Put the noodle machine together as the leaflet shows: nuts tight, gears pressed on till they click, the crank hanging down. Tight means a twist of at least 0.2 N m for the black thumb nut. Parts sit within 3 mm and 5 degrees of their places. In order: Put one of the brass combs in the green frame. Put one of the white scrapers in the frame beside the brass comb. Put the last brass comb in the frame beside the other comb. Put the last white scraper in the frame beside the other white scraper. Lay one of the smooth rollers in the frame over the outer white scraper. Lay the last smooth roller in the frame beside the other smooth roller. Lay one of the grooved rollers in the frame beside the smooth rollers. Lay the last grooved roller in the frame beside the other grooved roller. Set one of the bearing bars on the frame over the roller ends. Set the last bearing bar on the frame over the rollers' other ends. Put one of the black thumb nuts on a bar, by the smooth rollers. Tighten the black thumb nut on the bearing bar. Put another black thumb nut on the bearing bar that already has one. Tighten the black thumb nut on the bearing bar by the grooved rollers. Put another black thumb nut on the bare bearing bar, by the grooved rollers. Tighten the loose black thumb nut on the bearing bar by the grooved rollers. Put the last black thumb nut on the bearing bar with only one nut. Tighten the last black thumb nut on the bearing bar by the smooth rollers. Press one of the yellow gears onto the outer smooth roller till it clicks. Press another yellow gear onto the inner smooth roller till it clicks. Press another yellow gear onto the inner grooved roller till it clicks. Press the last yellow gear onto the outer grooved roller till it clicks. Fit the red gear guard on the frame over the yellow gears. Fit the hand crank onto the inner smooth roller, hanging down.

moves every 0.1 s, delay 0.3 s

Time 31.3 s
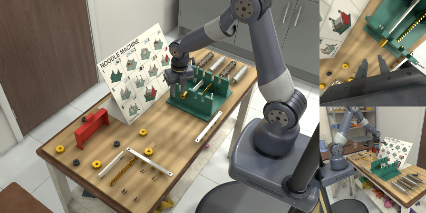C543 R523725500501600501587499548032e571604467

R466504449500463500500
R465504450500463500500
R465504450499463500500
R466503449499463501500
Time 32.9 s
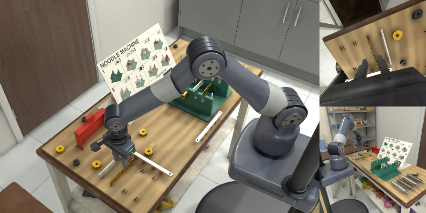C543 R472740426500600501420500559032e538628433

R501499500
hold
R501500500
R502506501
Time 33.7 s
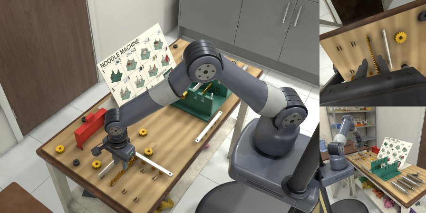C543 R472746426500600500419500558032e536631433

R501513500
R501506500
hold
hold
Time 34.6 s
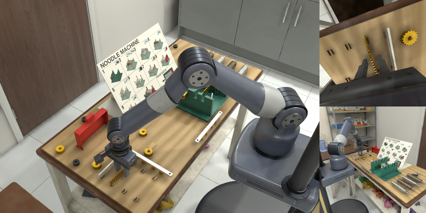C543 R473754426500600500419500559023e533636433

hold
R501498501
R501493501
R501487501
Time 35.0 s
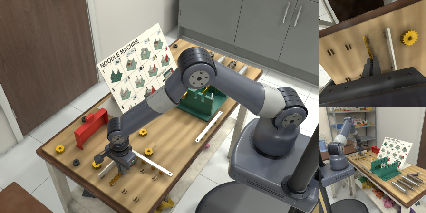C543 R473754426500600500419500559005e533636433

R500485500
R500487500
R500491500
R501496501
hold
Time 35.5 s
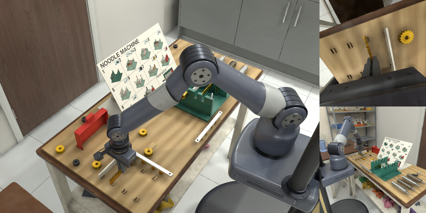C543 R472749426500600500419500559005e534632433

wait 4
R502499501
hold
hold
hold
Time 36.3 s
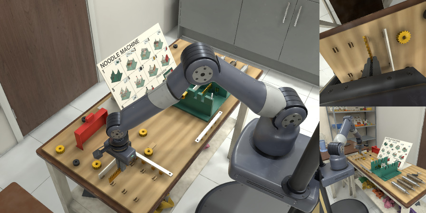C543 R472748427500600500419500559005e535632433

R501489500500502500500
R502479501500506500500
R509470507500512500500
R517467516500518500500
R526468528500523500500
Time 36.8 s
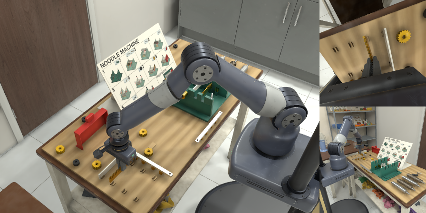C543 R473745427500600500420500561005e537629434

R534473537500527500500
R538479541500529500500
R538484542500528499500
R539485542500528499500
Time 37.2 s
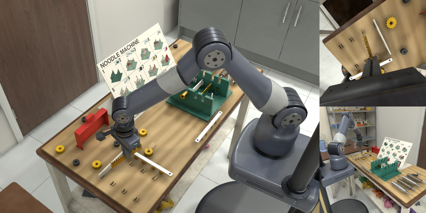C543 R481733435499600500442500581005e547616440

R540485541500528500500
R540484541500528500500
R539484542500528499500
R538485543500528499500
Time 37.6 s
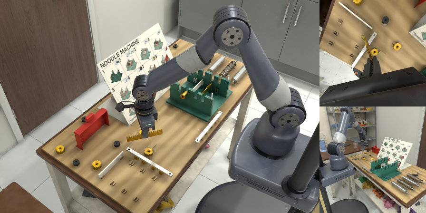C543 R498725453499600500481500598005e560606448

R539486543500529499500
R540487542501528500500
R541487542501528500500
R540486543500528499500
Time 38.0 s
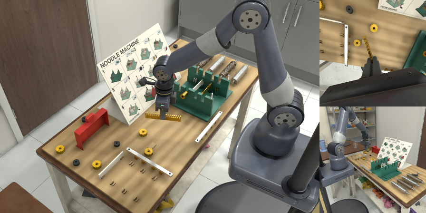C543 R515719471499600499524501597005e573600454

R538485543500528499500
R539486543500528499500
R540486542501528499500
R539487542501528499500
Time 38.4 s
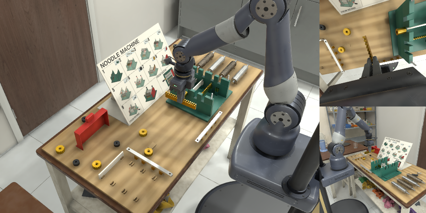C543 R532713489499600499562501578005e586596458

R538488541500528500500
R537490540500528500500
R537495538501529499500
R530509531500528499500
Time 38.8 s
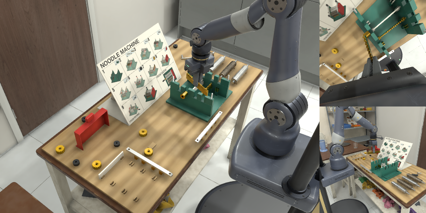C543 R549708507499600499589501546005e594594460

R522522523500526499500
R513529515501522499500
R506529508501517500500
R503524503500512500500
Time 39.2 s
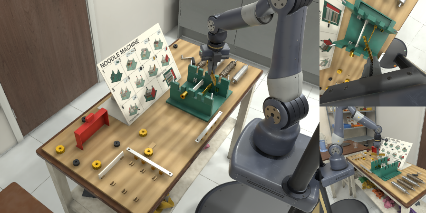C543 R563709521499600499600501504005e596596468

R501520500500508500500
R500514499500505500500
R500508499500503500500
R500503500
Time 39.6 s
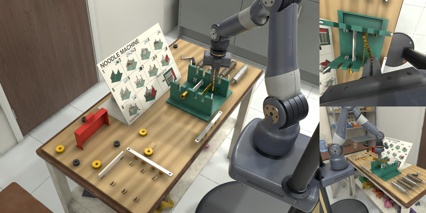C543 R566721524500600499598500481005e592599475

hold
hold
hold
hold
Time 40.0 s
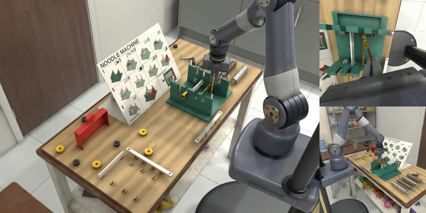C543 R566724524500600500597500477005e592600477

R500499499
hold
hold
R500500500
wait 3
R500501499501501500500
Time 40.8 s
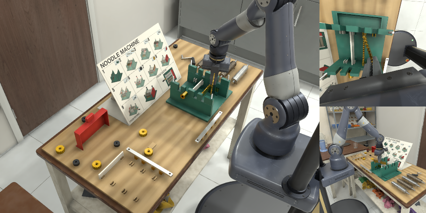C543 R566724524500600500597500477005e591600477

R499510499501502500500
R499519500500504500500
R500524501500511500500
R500524501500517500500
R500518500500519500500
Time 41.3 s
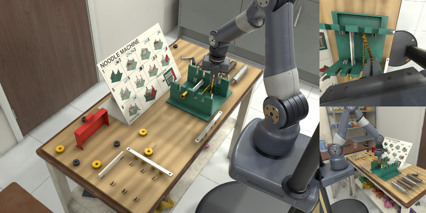C543 R565728524500600500597500475005e589602480

R500510500501517500500
R500506499501513500500
R500506500500510500500
R500506500
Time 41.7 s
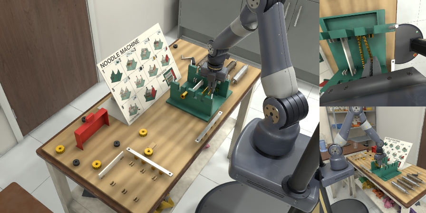C543 R565737524500600500588500452005e586606486

R500504500
R501503499
hold
R502503499500500500500
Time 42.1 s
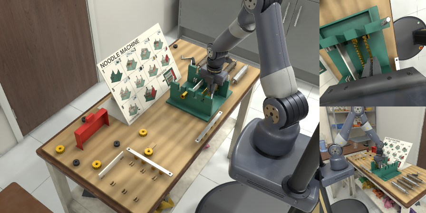C543 R565740524500600500582500442005e585607487

R503503499
hold
R503504498
hold
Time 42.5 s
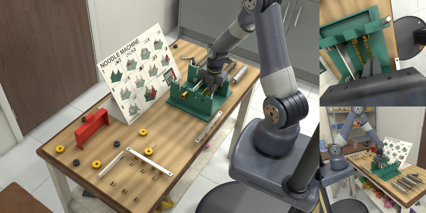C543 R565740524500600501582501442005e585607487

R503504498
R503506498
R502508499
R501511499
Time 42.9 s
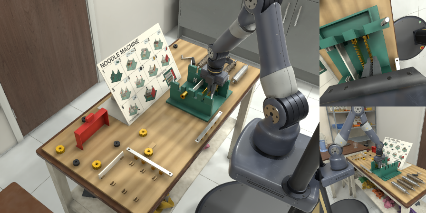C543 R565740524499600501582501442005e586607487

R501514500
R500516500
R500515499
R500513499
R500500501500500500500
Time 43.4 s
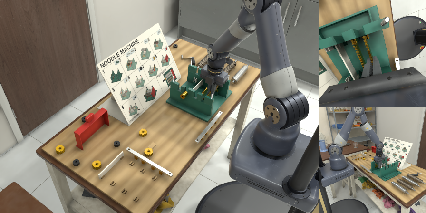C543 R565741524500600501582501442005e585608489

hold
hold
hold
hold
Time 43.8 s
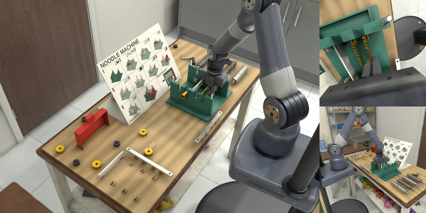C543 R565741525500600501582501442005e585608488

R500498499
R500497499
R501497499
R502499499
R502501499
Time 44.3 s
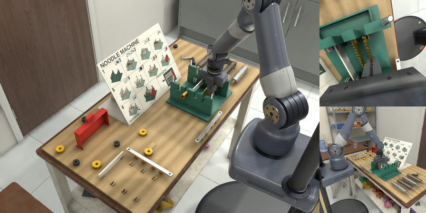C543 R565741524500600501582501442005e585608488

hold
R500502500
R500502500
R500502500
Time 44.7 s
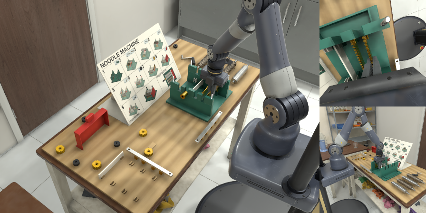C543 R566741524500600501582500442005e585608488

R500501500
R500501500
hold
hold
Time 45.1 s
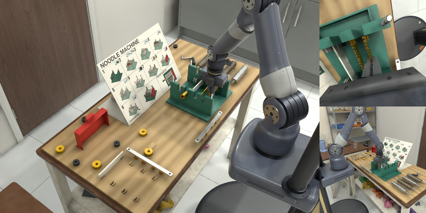C543 R566742524500600501582500442005e585609489

R501499499
hold
R500502500
R500504500
R500505499
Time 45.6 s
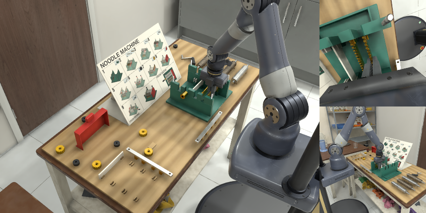C543 R566742524500600501582501442005e585609489

R500506499
R501506499
R501504500
R501502500
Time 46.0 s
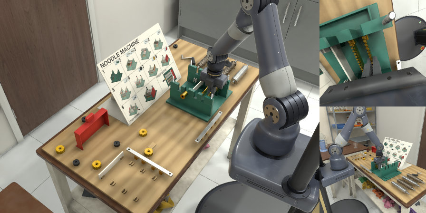C543 R565744524500600501582500442005e584610491

hold
hold
R500501500500500500514
R500501500500500500511
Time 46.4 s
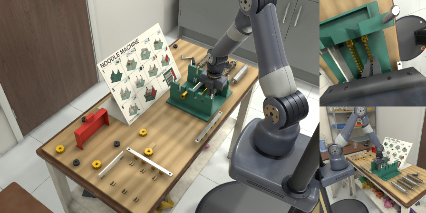C543 R566746524500600501582501442005e583611491

hold
hold
R501495499
R500486499
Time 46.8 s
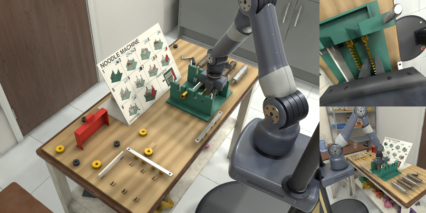C543 R565746524500600501582501442016e583611492

R500475499
R500466500
R500459500
R499456499
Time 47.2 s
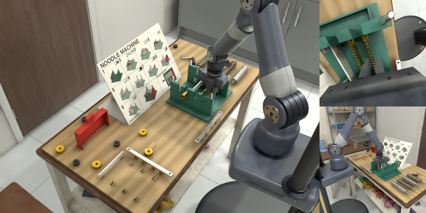C543 R565740524500600501582501442016e585608488

R494461494500500499517
R485470486
R474483477
R465495470
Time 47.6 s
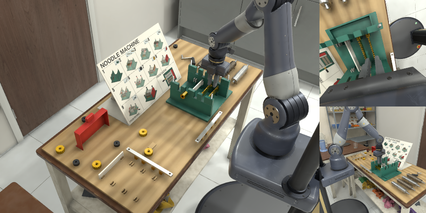C543 R564722523500600501582500442016e591599475

R460504464
R458509461499500501500
R457511461
R456511461
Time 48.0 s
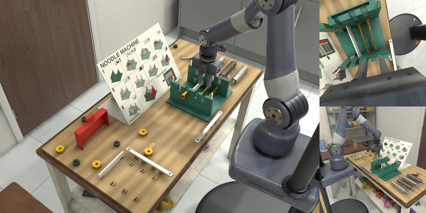C543 R550719511501600501582500442033e587598467

R456512461
R456513462
R458513463
R459512463
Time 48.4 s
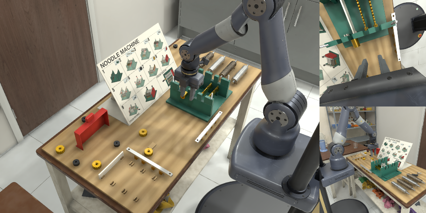C543 R528724492501600501582500442033e576601464

R459511463
R459511462
R458511461
R457511461
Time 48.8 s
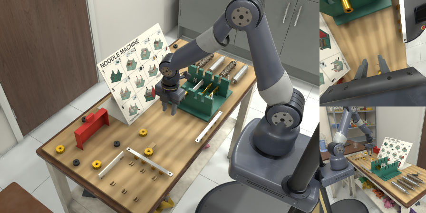C543 R512729478501600501582500442033e564606459

R458511461
R459511461
R459511462
R460511464
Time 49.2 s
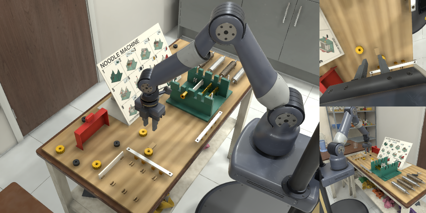C543 R493734461501600501582500442033e551614451

R461510466
R463509468
R468507474
R474505479
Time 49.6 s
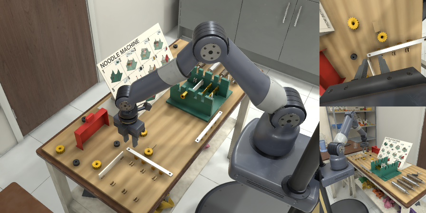C543 R475739445501600501582500442033e539625443

R482504484
R489502490
R495501494
R499500498
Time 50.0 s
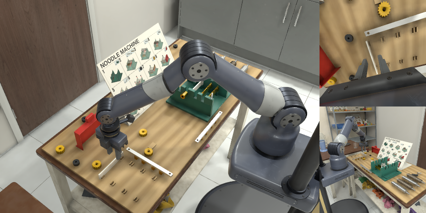C543 R463742435501600501582500442033e533635438

hold
hold
hold
hold
R501498501
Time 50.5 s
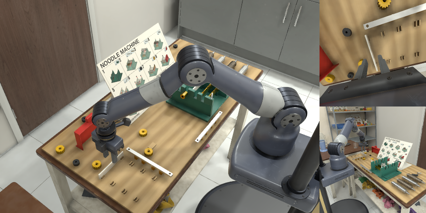C543 R462742433500600500582500442033e532636437

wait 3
R501507501
R501515502
R501520502499500500500
R501521501
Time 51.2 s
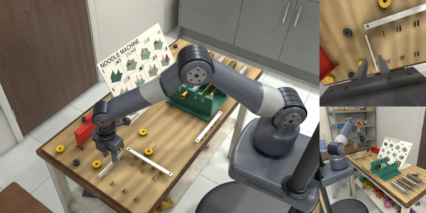C543 R461742434500600500582500442033e531637437

R501518501
R502513500
R501506500
hold
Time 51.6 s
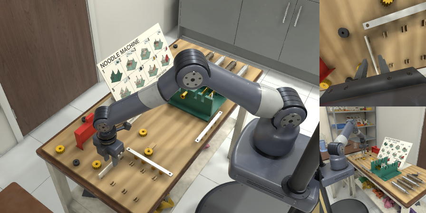C543 R462751434501600500582499442033e529642438

hold
R501499500500500501468
hold
hold
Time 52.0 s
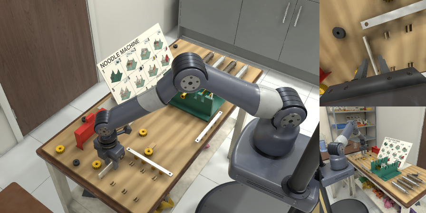C543 R462754434500600500582500442033e528643437

hold
hold
hold
R501498501
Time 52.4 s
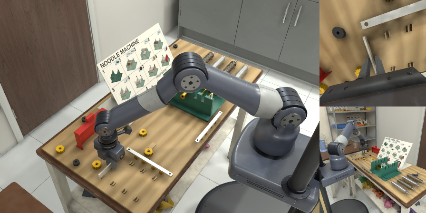C543 R462754434500600500582500442008e528643437

R501493501
R501488501
R501486500
R501488500
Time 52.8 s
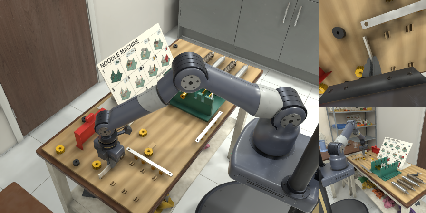C543 R462754434500600500582500442004e529642438

R501493500
R501497500
hold
hold
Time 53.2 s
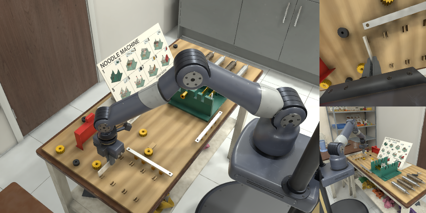C543 R461749434499600500582500442004e530640438

R501489500
R501478500500499500500
R503465503500498500500
R507458509500497499500
R515456520500497499500
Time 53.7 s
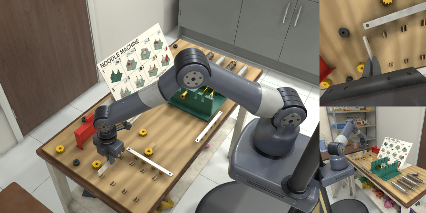C543 R461746434499600500582500442004e531637438

R523462531500496500500
R530474541500495500500
R534485547500496500500
R536492549500496500500
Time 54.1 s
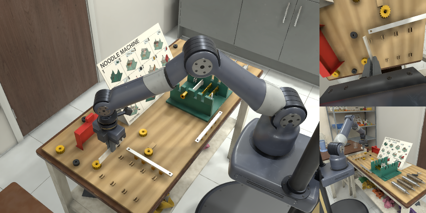C543 R466729440500600500584500446004e540624442

R537493550501496500500
R538493552501496499500
R537492551500496499500
R536492550500495500500
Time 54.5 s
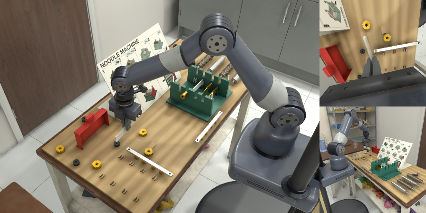C543 R480723460499600499588500452004e551614451

R535493549500495500500
R536493548501496499500
R536494547501496499500
R536493548500496500500
